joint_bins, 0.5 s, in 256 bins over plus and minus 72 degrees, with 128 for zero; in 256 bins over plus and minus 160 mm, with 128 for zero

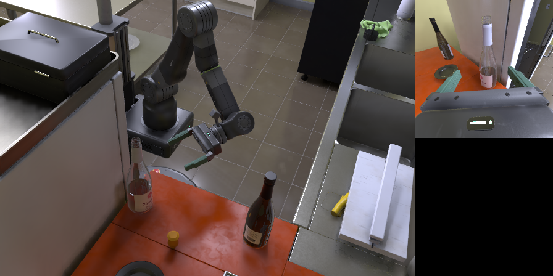R joints 24 35 101 -70 90 -43, 342 -379 199, -60 -76 -24, -79 61 2, 110. Torso joints 455. Camera 733 -1199 1106, -26 69 -68, 91 40 7

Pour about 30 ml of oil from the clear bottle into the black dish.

139 143 105 146 138 129 255 128
